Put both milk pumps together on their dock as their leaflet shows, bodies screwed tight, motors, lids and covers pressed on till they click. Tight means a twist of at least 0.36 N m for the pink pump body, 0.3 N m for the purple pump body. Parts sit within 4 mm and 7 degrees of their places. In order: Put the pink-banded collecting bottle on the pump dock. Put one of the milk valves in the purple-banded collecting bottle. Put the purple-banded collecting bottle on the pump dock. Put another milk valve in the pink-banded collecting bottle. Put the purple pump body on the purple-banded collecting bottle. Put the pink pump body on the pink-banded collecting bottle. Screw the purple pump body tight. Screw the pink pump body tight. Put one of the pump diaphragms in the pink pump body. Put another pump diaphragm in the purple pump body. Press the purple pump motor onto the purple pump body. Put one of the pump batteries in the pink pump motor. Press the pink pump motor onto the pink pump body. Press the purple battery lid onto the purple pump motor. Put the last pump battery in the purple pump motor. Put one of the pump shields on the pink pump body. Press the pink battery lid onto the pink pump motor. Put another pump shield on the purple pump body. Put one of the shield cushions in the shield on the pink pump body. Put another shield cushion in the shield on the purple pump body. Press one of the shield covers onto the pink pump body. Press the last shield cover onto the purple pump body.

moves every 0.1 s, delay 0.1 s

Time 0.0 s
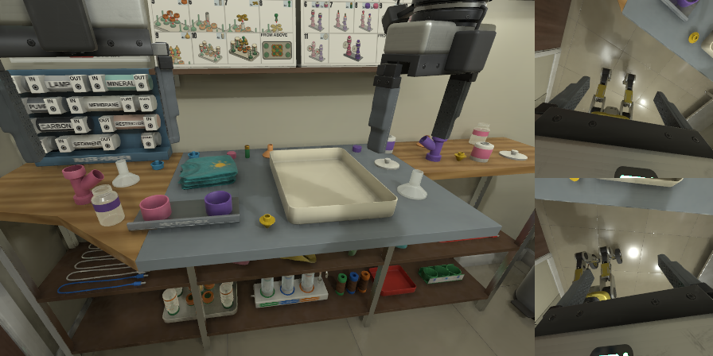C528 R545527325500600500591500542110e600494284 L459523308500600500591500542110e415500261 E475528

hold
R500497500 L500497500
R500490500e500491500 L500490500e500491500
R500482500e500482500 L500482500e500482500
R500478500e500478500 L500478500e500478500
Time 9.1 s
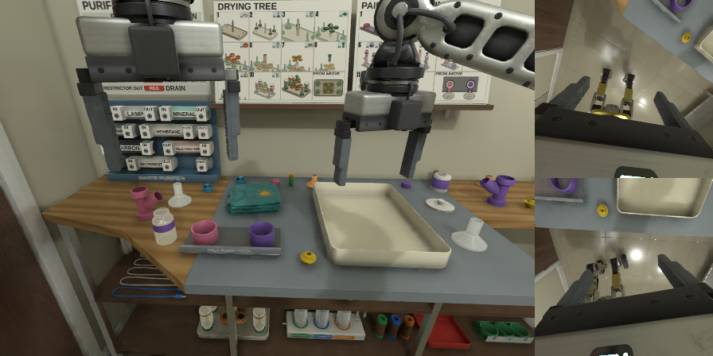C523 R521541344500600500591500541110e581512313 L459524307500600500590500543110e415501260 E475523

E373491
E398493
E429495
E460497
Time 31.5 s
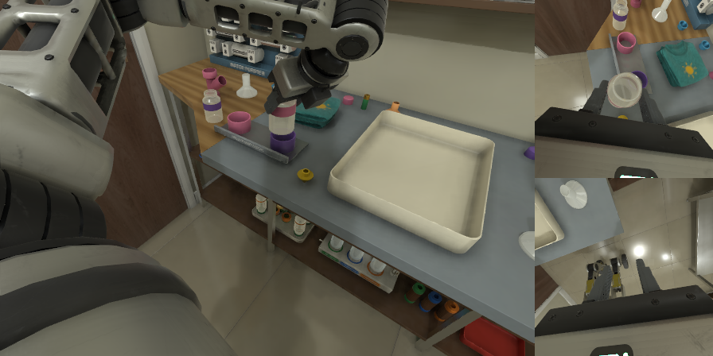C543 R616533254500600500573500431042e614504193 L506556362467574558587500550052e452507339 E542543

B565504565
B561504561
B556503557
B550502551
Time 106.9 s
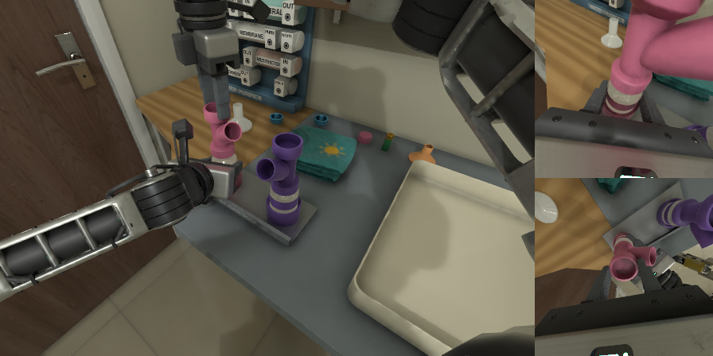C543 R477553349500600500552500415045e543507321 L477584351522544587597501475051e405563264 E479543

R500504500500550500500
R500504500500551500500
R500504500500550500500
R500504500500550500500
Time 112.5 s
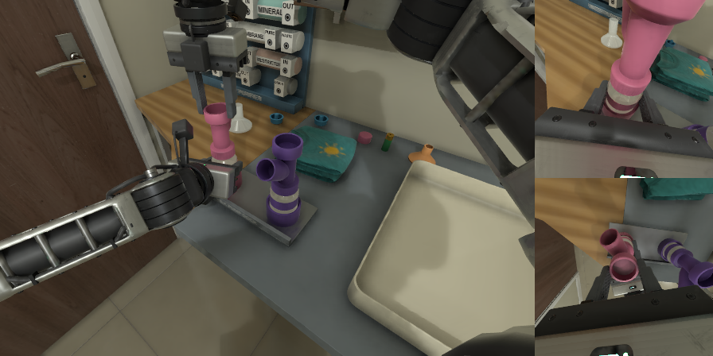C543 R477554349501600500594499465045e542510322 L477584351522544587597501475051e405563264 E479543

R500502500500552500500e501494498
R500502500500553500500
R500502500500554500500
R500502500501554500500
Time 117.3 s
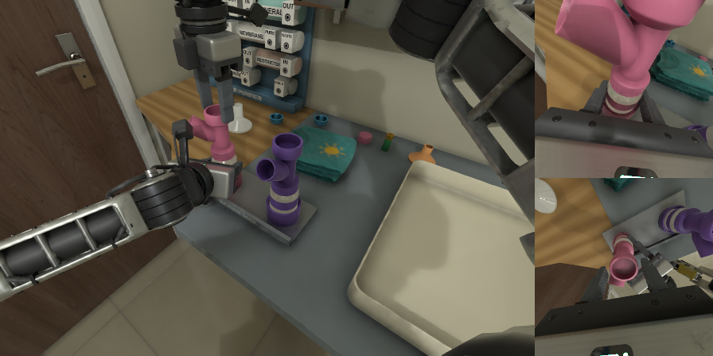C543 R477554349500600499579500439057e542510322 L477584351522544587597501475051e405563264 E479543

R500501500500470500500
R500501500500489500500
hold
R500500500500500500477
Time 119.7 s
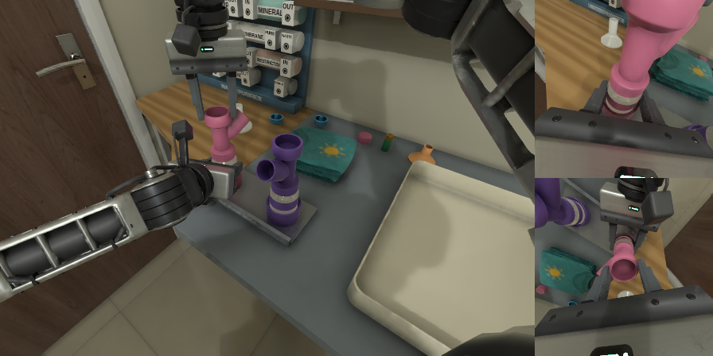C543 R477555349500600500400500504045e542503319 L477584351522544587597500475051e405563264 E479543

R500501500500553499500
R500501500500554499500e497491495
R500501500499554499500
R500501500499553499500
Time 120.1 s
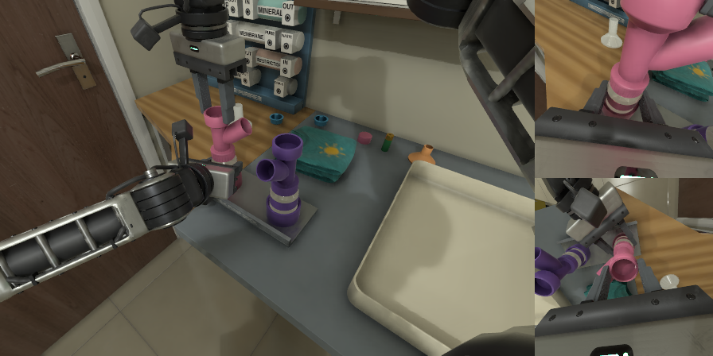C543 R477555349499600500434500576045e542499317 L477584351522544587597500475051e405563264 E479543

R500501500499553499500
R500501499499551499500
R500501500500534500500
hold
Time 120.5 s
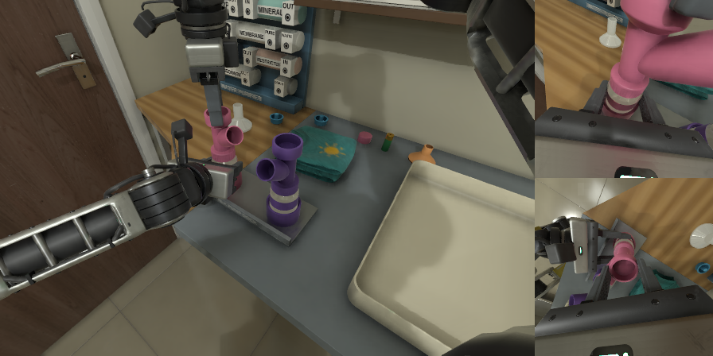C543 R477555349500600500501500600045e541496316 L477584351524544587596501473051e404563263 E479543

L499500501
hold
R501501501499503500514 L499500501500497500525
R502500501499503500512
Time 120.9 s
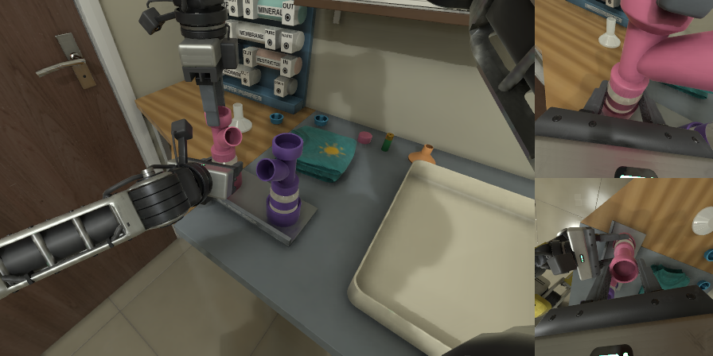C543 R476555349500600500505500600046e541497316 L477584351524544587596501472056e404563263 E479543

R502499501500499499500 L499500500
R501497500500479500500 L499497495
R500498500500458500500 L497494489500498500500
R500500500500449500500 L496492483500498500500
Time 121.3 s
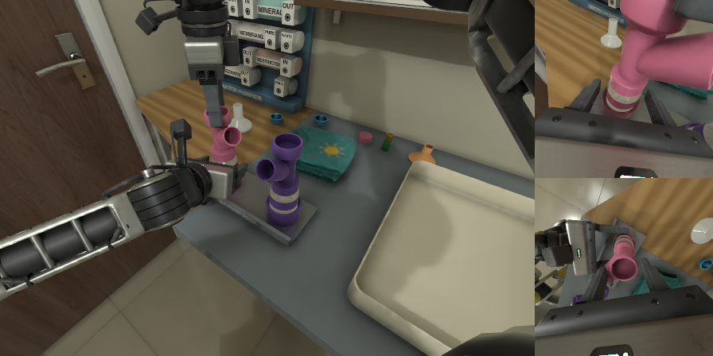C543 R477555349500600499474501596057e541498317 L477583349522544587597501475076e403563263 E479543

R500501500500447500500 L495490478500498500500
R500501500500447501500 L493487475500498500500
R500501500500451500477e501504502 L494487473
R500501500500469500500 L495489476
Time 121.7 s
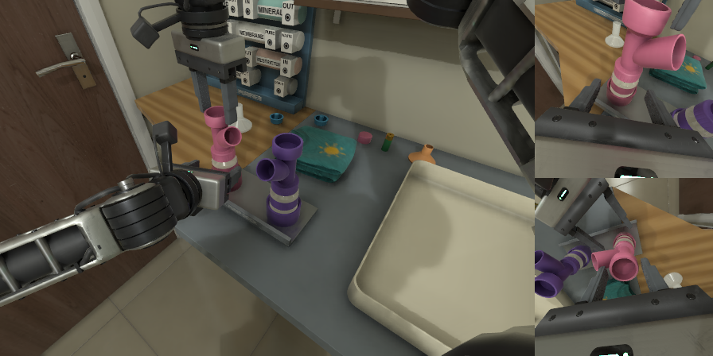C543 R477555349500600500413500549055e542501318 L474577338520544588597501477076e399563258 E479543

R500500500500493500500 L495491481e491495494
R500500500500521500500 L498495490e495496498
R500501500500543500500 L500498497e499498500
R500500500500552500500
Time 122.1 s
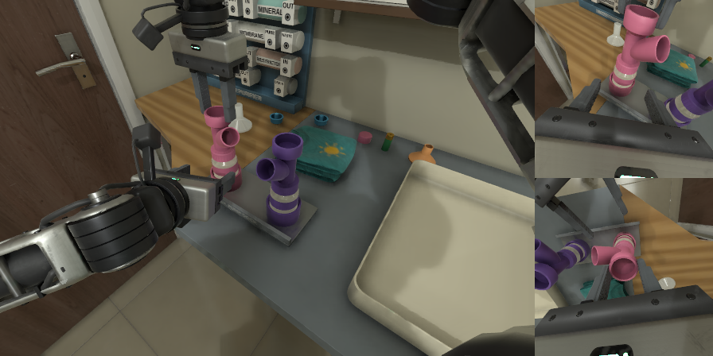C543 R477555349500600500427500569045e542500318 L473575333520544588597501477076e396561257 E479543

R499500500500553500500
R499500500500553500500
R500500500500550500500
R500500500500531500500
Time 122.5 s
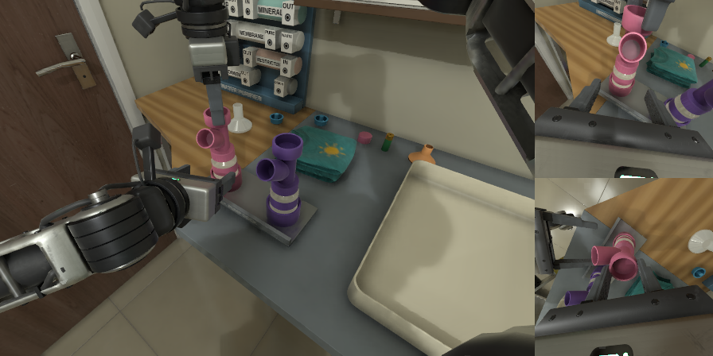C543 R477555349500600499498501600045e541497316 L473575333520544588597501477076e396561257 E479543

R500500500500510500523
hold
hold
hold
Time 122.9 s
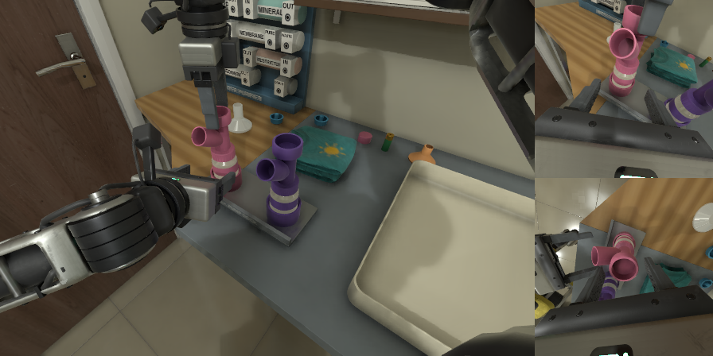C543 R477555349500600499507501600068e541497316 L473575333520544588597501477076e396561257 E479543

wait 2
R500491500501499500500 L499500500500501500500
R501481501501496500500 L498500500500502500500
R505477501501491499500
R509480501502486499468
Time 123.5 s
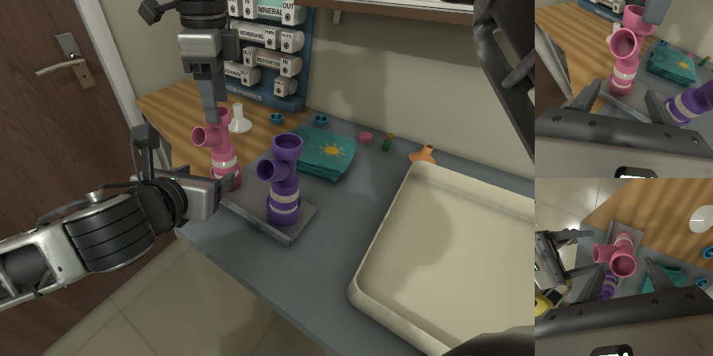C543 R477550350500600501502499600068e541494315 L472575333521544587597501476076e395561256 E479543

R515488501503479498500
R519496502503472497500
R519501503503469497500
R519501503503469497500e519498499
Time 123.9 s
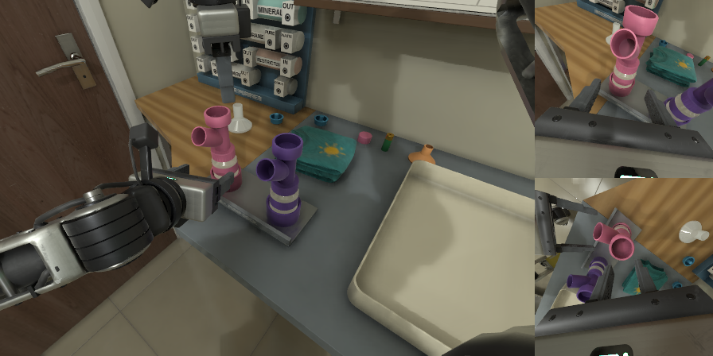C543 R484545350502600505467496594036e548493315 L472575333522544587597501476076e395561256 E479543

R518500503503468496500
R517500503503468495500
R516500504502468495500
R516500505502469495500
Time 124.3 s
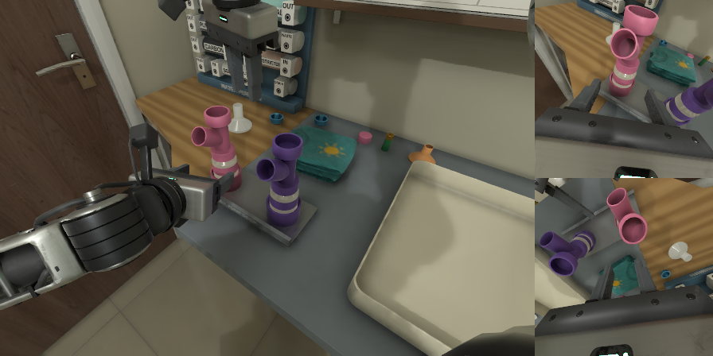C543 R492546352504599512426495567036e556493315 L472575333522544587597501476076e395561256 E479543

R515500505502469494500
R514499506502468493500
R513499506502468493500
R512500507502469493500
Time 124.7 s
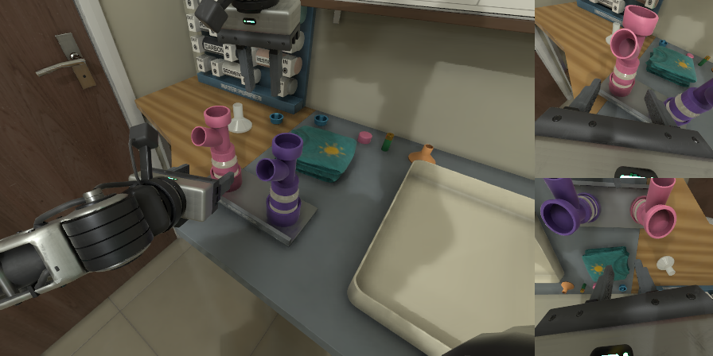C543 R499545354507598517403502525036e561495315 L472575333522544587597501476076e395561256 E479543

R512501508502469492500
R512501509501469492500e508501499
R512501510501469491500
R511502510501469491500
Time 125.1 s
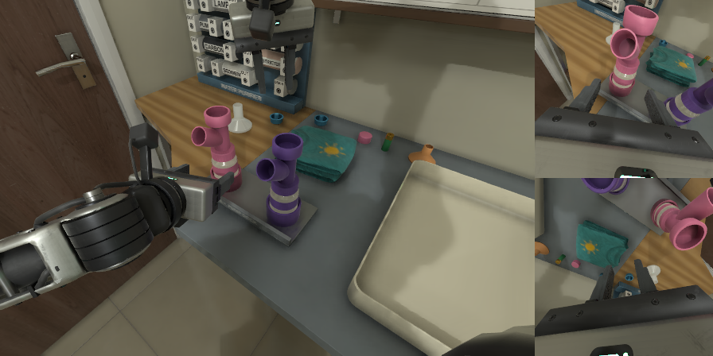C543 R504545358509597523403514478036e565496315 L472575333522544587597501476076e395561256 E479543

R511504511501469490500
R512504513501470490500
R512505514501470490500
R512507515500470489500
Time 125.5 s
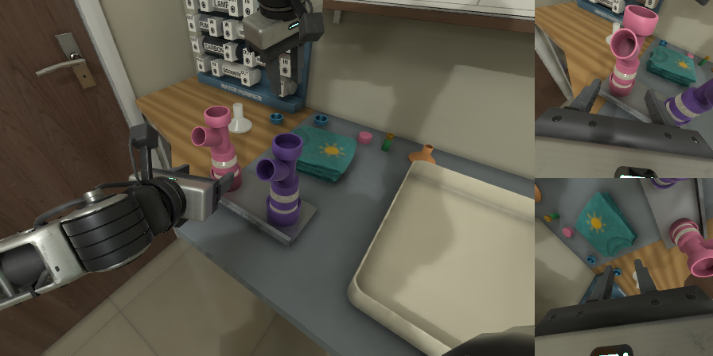C543 R509547363511595529427528438036e568498315 L472575333522544587597501476076e395561256 E479543

R512509516500470488500
R512510518500470488500e505504500
R512511519500470488500
R512512519500470487500
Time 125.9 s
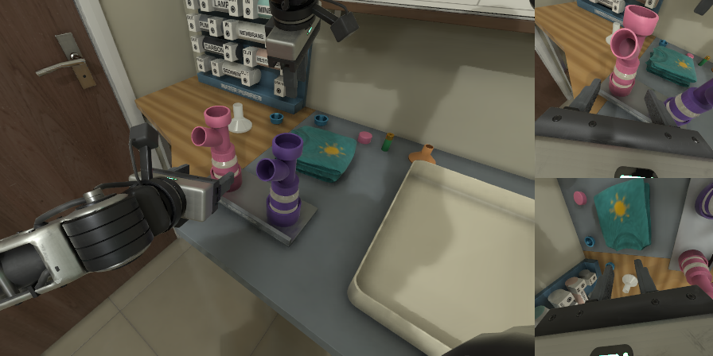C543 R515551371513593535468537413036e570501316 L472575333522544587597501476076e395561256 E479543

R513514521500471486500
R514516523500471486500
R515519524500471486500
R515521525499471486500
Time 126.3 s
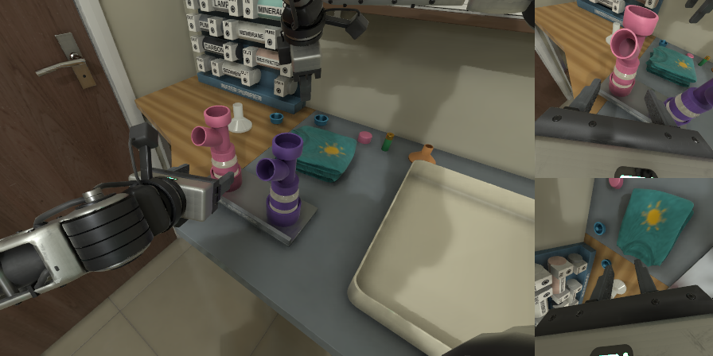C543 R521558380515590541517538409036e572505317 L472574333522544587597501476076e395561256 E479543

R515523527499471485500
R517525529499472484500
R518528530499472484500
R518530532499472484500e493515507
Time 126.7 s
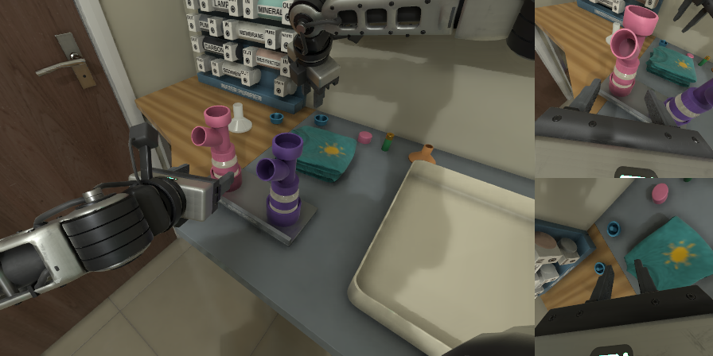C543 R528568393517587546562527426036e571511319 L472574333522544587597501476076e395561256 E479543

R518532533499473483500e490516507
R517532533499474484500e489520507
R515528527499479487500e489518506
R512521520499484490500e492516504
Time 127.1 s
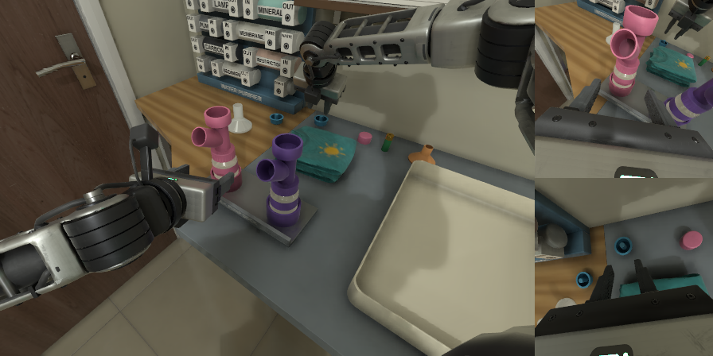C543 R536583407518584551590507457036e566520322 L472575333522544587597501476076e395561256 E479543

R506511511500491494500e494509503
hold
hold
hold
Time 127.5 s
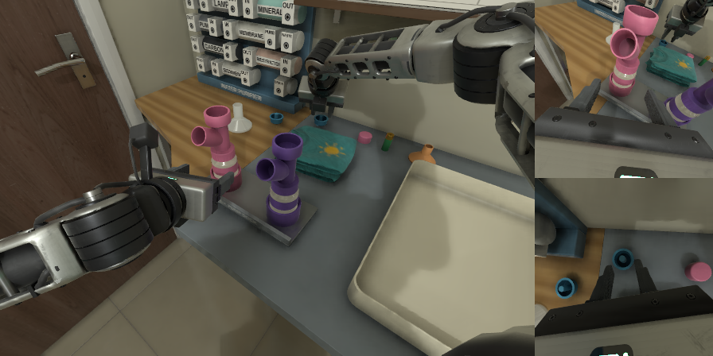C543 R538587411519583553594500467036e565522323 L472575333522544587597501476076e395561256 E479543

R502503505
R503506511
R503509513500500501500
R503509511
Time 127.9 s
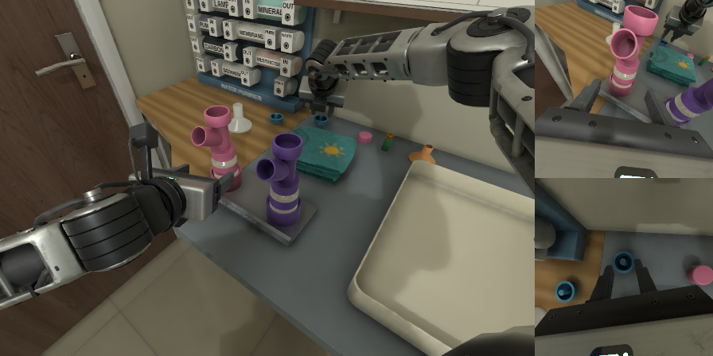C543 R539589414519583553594500467036e562525324 L472574333522544587597501476076e395561256 E479543

R503508507
R501506503500500500464
R500503501
hold
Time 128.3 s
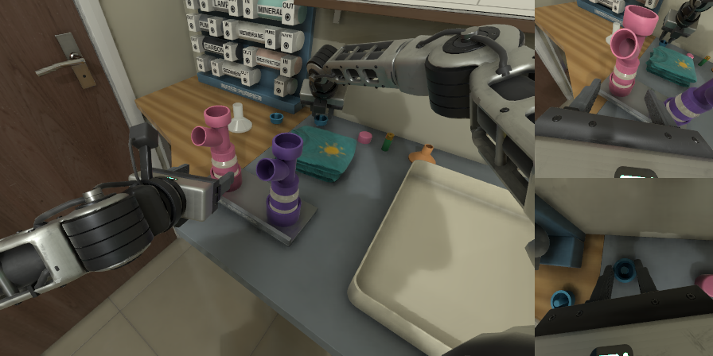C543 R540592417518583553594500467011e559528324 L472574333522544587597501476076e395561256 E479543

hold
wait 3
R499496497
R498491493
R494483487
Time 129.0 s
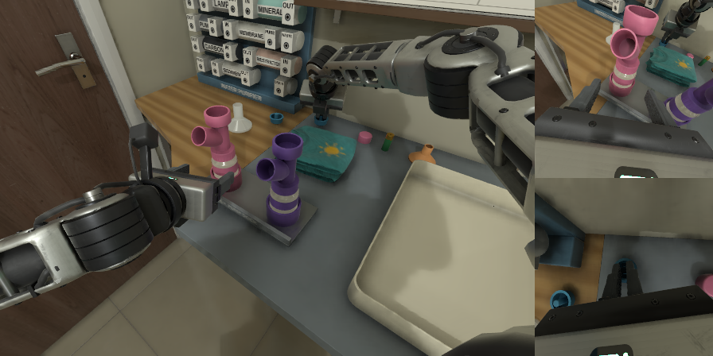C543 R540590416518583553594500467010e561526324 L472575333522544587597501476076e395561256 E479543

R489475481
R484467476
R481461475499499500500
R477458475499498500500
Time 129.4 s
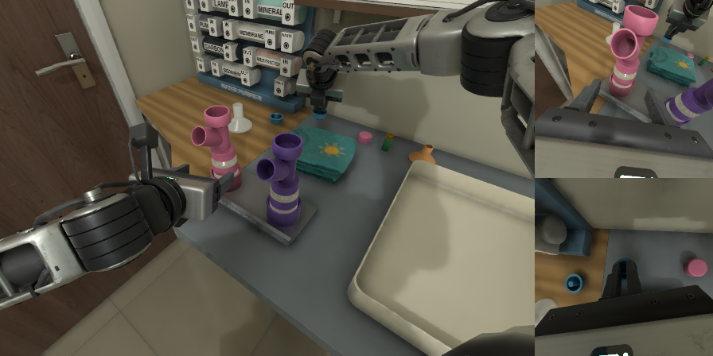C543 R534578407518583553594500467010e567515321 L472575333522544587597501476076e395561256 E479543

R475457475499498500500
R472459474499497500500
R470461472499496500500
R468464471499495500500
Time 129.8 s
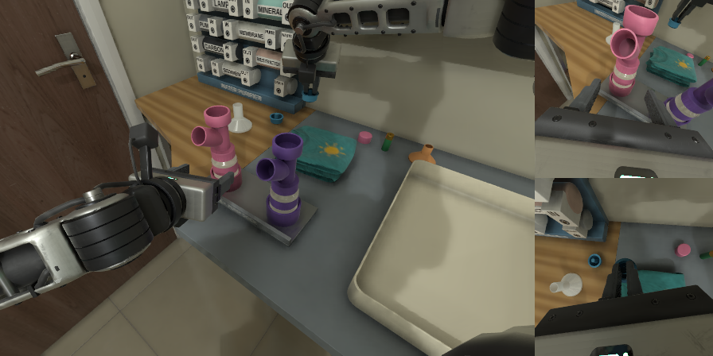C543 R523560395516583553596500471010e567505318 L472575333522544587597501476076e395561256 E479543

R466467471498493500500
R463470470498491500500e489480494
R461473468498490501500e489482494
R460478466499488501500e489485494
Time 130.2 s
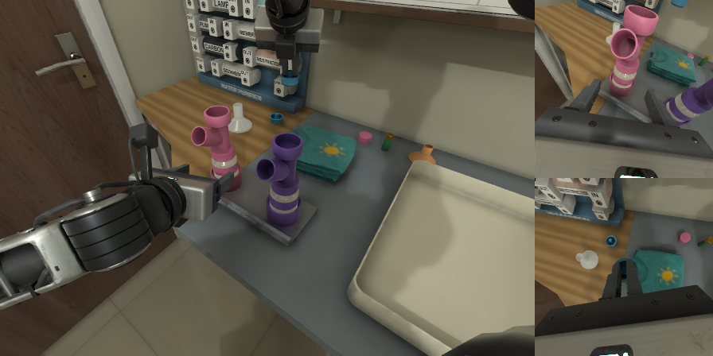C543 R507546382509584553598500483010e563497316 L472575333522544587597501476076e395561256 E479543

R460483465499485500500
R460488464499481500500
R460493462500477501500
R464500462501474501500
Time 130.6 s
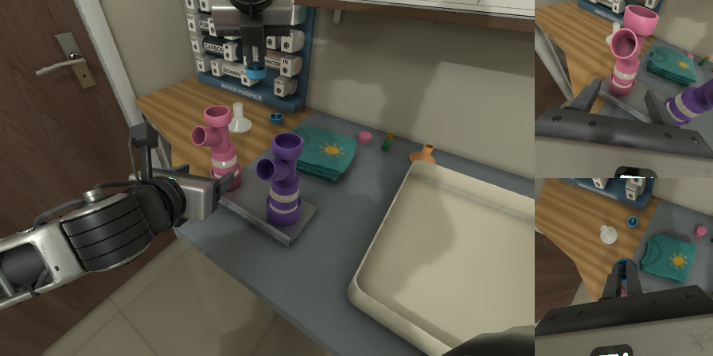C543 R489539366495585553600500508010e560493314 L472574333522544587597501476076e395561256 E479543

R470504465501474501500
R479506472502477501500
R487506480502483501500
R493503489501491501500
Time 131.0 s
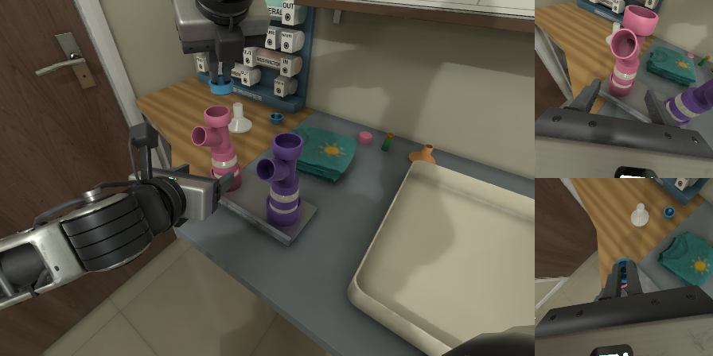C543 R478540352476583550590500543010e563494314 L472574333522544587597501476076e395561256 E479543

R498501497500497500500
hold
hold
hold
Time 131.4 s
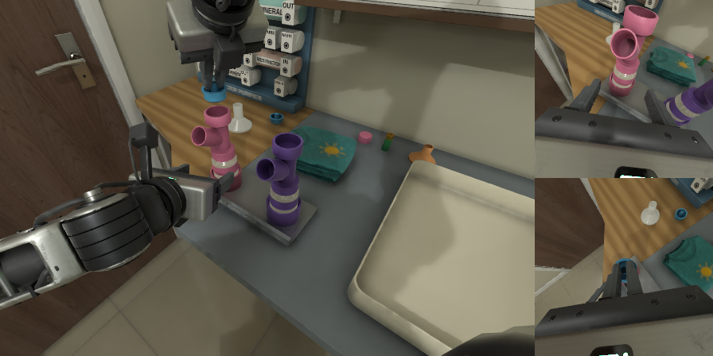C543 R477541350473583549588500548010e563494314 L472574333522544587597501476076e395561256 E479543

hold
R500503500 L488497498498498499460
R499506500 L474493495495495499500
R499510500e499500501 L461489492492493499500
R499514500 L453487491490491499500
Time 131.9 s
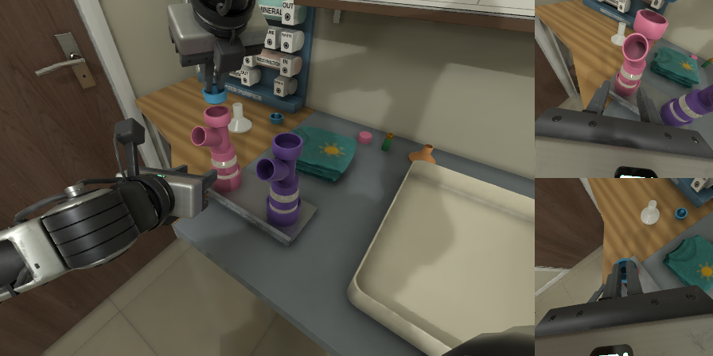C543 R476542350473583549588500548010e563495315 L465573331518548586598498481036e390557252 E479543

R499515499 L449485491489490499500e476474479
R500516500 L448485490489490499500e478474477
R500512500 L447485489490489499500e481477475
R500508500 L447485489490488499500e484479476
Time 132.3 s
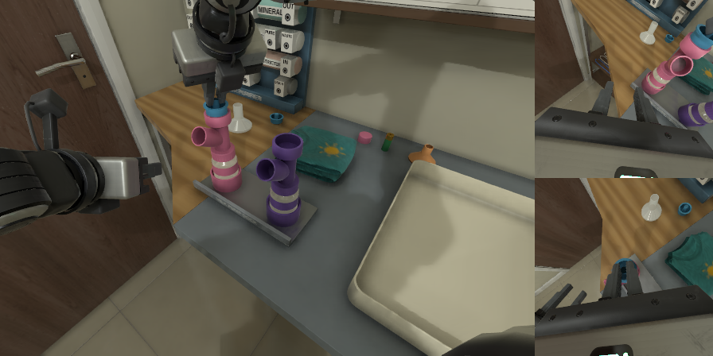C543 R476549350473583549588500548010e562497316 L442566327506561579600495496036e380546241 E479543

L447485490490488499500e488480479
R501501500500500500526 L447484490490489500500
L447484489490489500500
R500499500 L447485489491488500500
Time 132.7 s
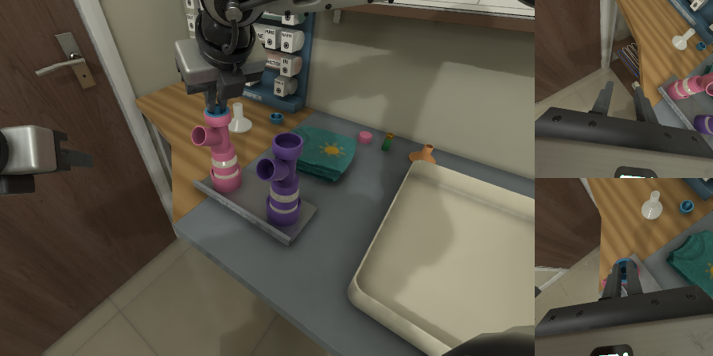C543 R476551350473583549588500548028e563497316 L418559322494572569599495514036e375538232 E479543

R499495500 L448485490491487501500
R500490500 L450485490492488501500
R501485498 L459488491494490501500
R501481497 L470491493495493501500
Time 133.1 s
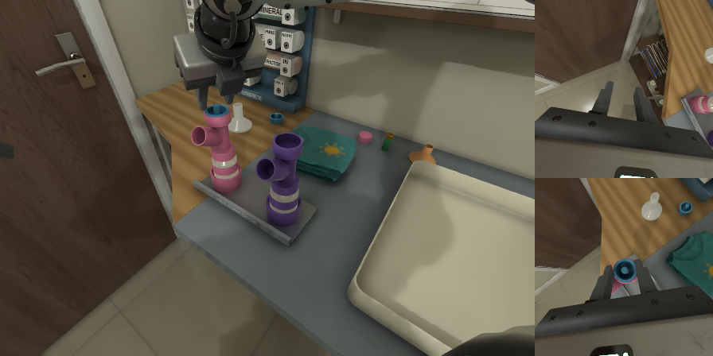C543 R476548350473583549588500548036e563496315 L396552317482580557595498533036e373534227 E479543

R502481497 L484495497497496500500
R503485497500500500540
R502492497 L500500500
hold
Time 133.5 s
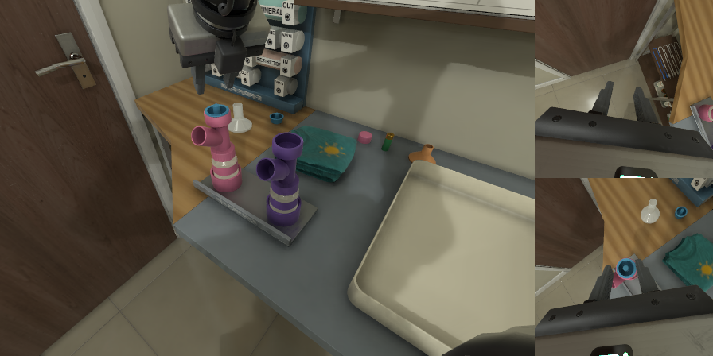C543 R477540349473583549588500548069e564494314 L390550316479582553593499537036e373533227 E479543

hold
hold
hold
B500500504
B498500514
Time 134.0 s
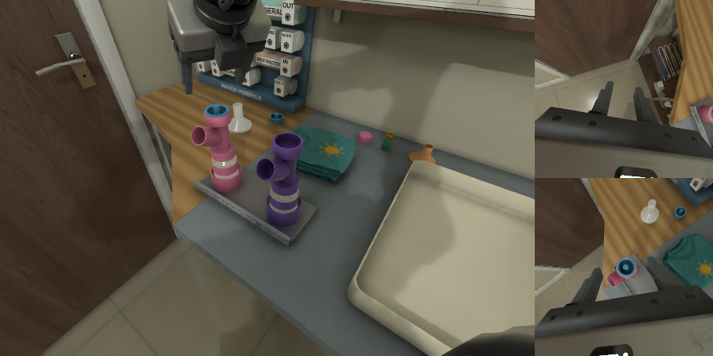C543 R477540348473583549588500548076e564494314 L390550316479582553593499537036e373533227 E479543

B496500529
R499499499 L499500498 B494500544
R498499499 B492500556
L499500499 B491499565
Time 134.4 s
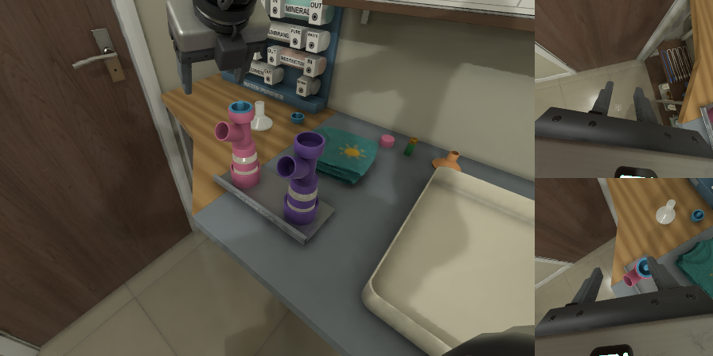C543 R477540348473583549588500548076e564494314 L390551316479582553593499537036e373533226 E479543

B491499569
R500500500 B491499569
B491500566
B492500560
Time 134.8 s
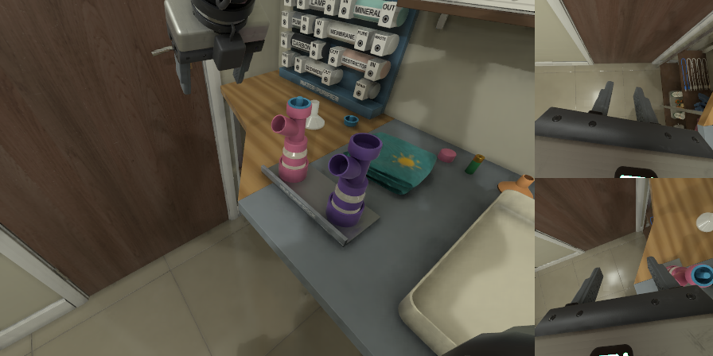C543 R477540348473583549588500548076e563494314 L390550316479582553593499537036e373533226 E479543

B494500550
B496499537
R501500501 B497499522
R502500501 L501500501
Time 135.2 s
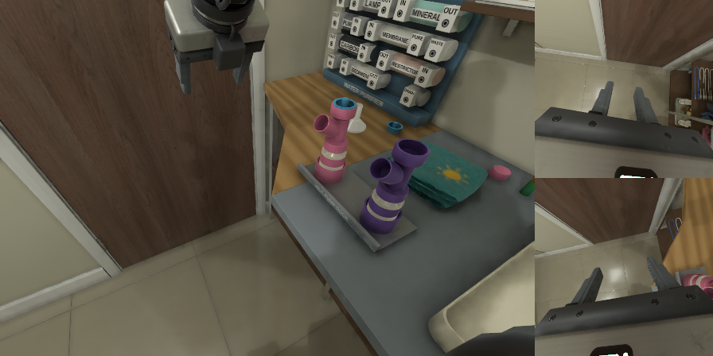C543 R477540348473583549588500548076e563494314 L390550316479582553593499537036e373533226 E479543

L501500502 B501500495
B502501487
B503500480
L500500499 B503500474
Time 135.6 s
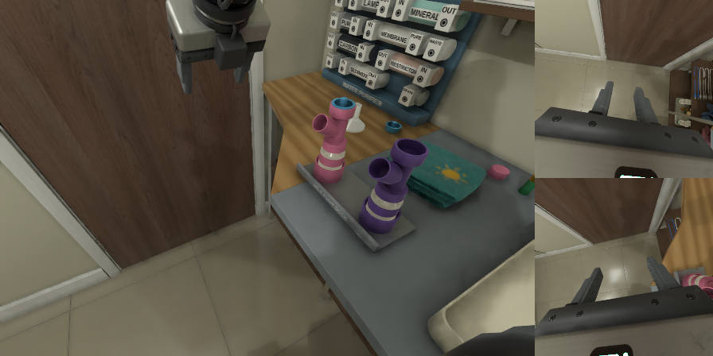C543 R477540349473583549588500548076e564494314 L390551316479582553593499537036e373533227 E479543

R501500500 L501500500 B504500467
L501500501 B506500460
R501500500 B507500454
B507500448
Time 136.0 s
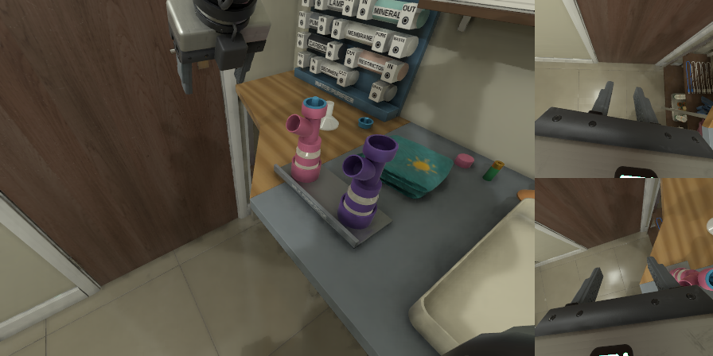C543 R477540348473583549588500548076e564494314 L390551316479582553593499537036e373533227 E479543

R501500500 B507499442
L501500500 B508499437
B509499433
B510500429
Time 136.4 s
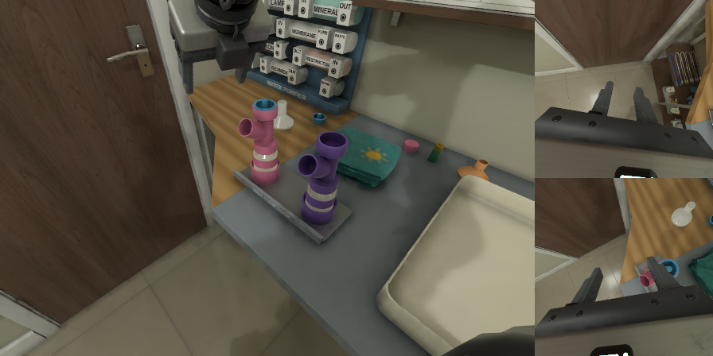C543 R478540349473583549588500548076e564494314 L390551317479582553593499537036e373533227 E479543

B511500426
B511499423
B511499420
R501500500 L501499500 B511499419
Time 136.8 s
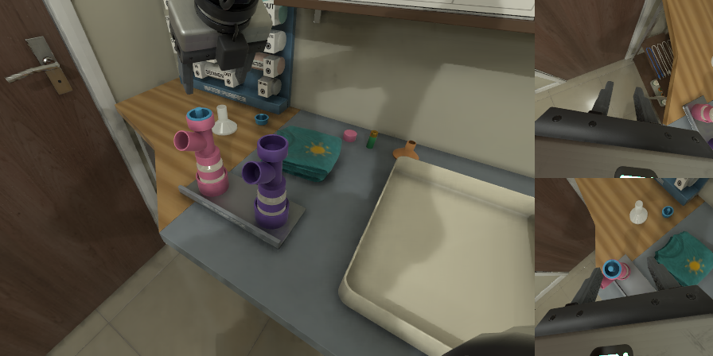C543 R478540349473583549588500548076e564494314 L390551317479582553593499537036e373533227 E479543

B511499418
B511499418
B511499418
B511499420
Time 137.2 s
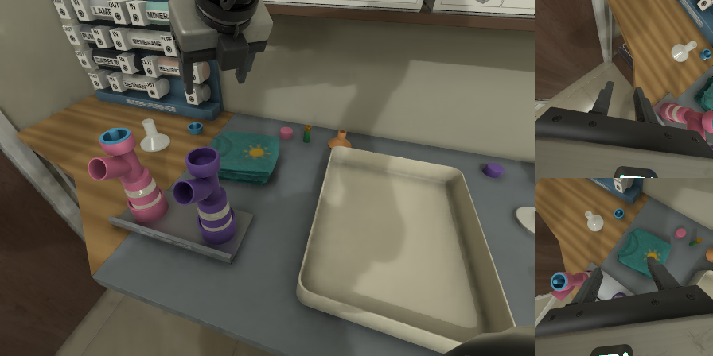C543 R478540349473583549588500548076e564494314 L391550317479582553593499537036e373533227 E479543

L500500500 B511499421
B510499424
B510500427
B509500431
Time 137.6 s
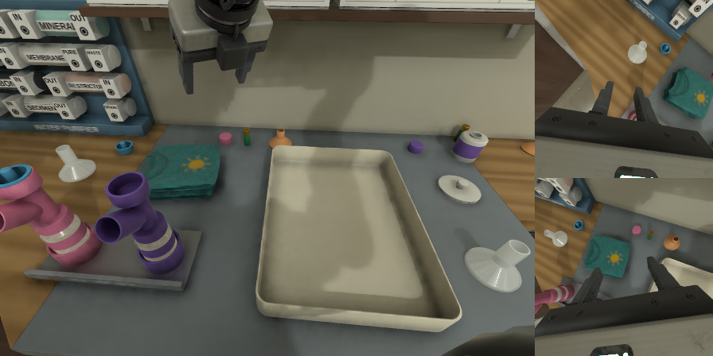C543 R478540348473583549588500548076e564494314 L390550317479582553593499537036e373533227 E479543

B509499435
B508499439
B507500444
B507500450
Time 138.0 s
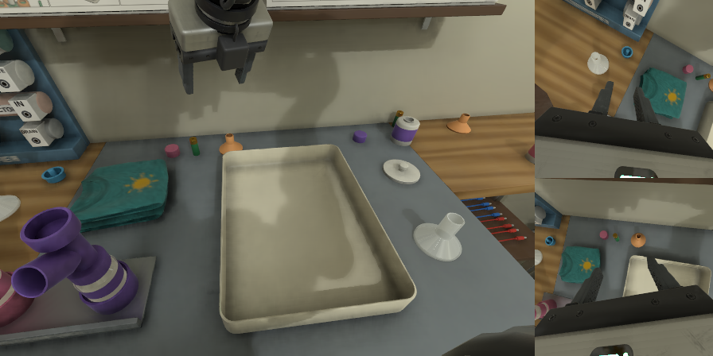C543 R478540348473583549588501548076e564494313 L390551317479582553593499537036e373533227 E479543

R499500500 L499500499 B506500457
B505500463
B504500470
R499499499 B503500477
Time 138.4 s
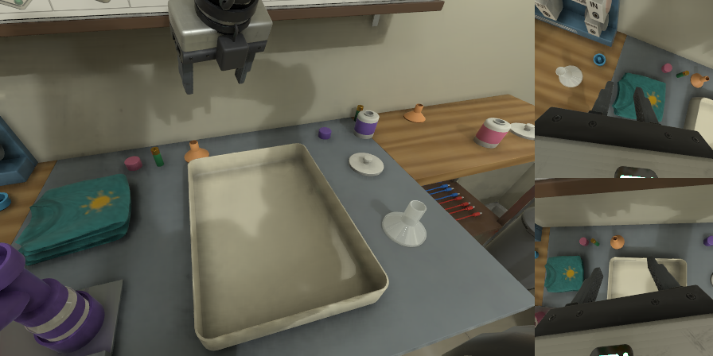C543 R478540349473583549588500548076e564494314 L390551316479582553593499537036e373533227 E479543

L499500499 B502500484
B501500491
hold
R499500500
